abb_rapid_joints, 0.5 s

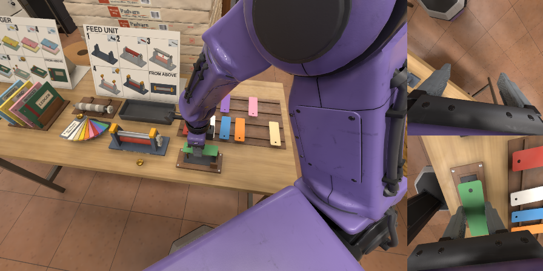R joints 157 -13 12 127 24 -34 136, 392 -156 90, 0 0 -100, 82 -58 0, 39. L joints 170 -10 -36 119 36 -70 -24, 371 416 253, 0 0 -100, 0 100 0, 94. Torso joints 717. Base. Head -27 56. Camera 113 -32 617, 50 -25 -83, -45 -89 0
T_ROB_R: MoveAbsJ [157.3,-13.4,11.8,126.5,24.4,-34.0,136.2], vmax, fine, tool0;
T_ROB_R: g_MoveTo 39.1;
T_ROB_L: MoveAbsJ [169.6,-9.8,-36.1,118.9,35.5,-69.7,-24.2], vmax, fine, tool0;
T_ROB_L: g_MoveTo 94.0;
Set_torso [717.5];
Set_base [0.0,0.0,0.0];
Set_head [-27.0,56.1];

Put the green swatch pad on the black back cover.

T_ROB_R: MoveAbsJ [155.5,-14.5,12.8,126.6,24.8,-31.3,136.1], vmax, fine, tool0;
T_ROB_R: g_MoveTo 34.3;
Set_base [0.1,0.0,0.0];
